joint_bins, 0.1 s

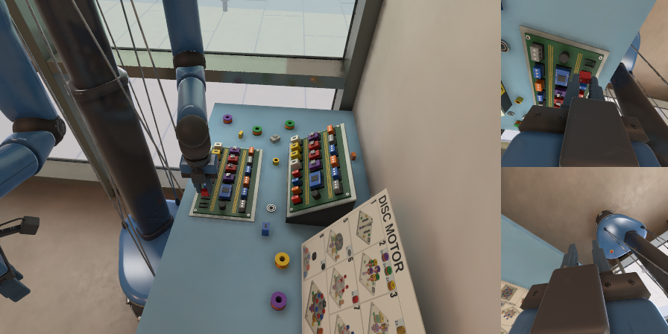R joints 40 -5 117 0 -112 51, 323 -418 188, 0 0 -100, -100 1 0, 30. L joints -37 -6 101 -1 -99 -11, 322 37 94, -6 6 -100, -74 -67 0, 21. Torso joints 827. Base. Camera 817 -278 761, -49 50 -72, 72 70 0

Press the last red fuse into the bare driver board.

128 128 128 128 128 128 81 125 128 123 127 133 127 0 128 128 128 128
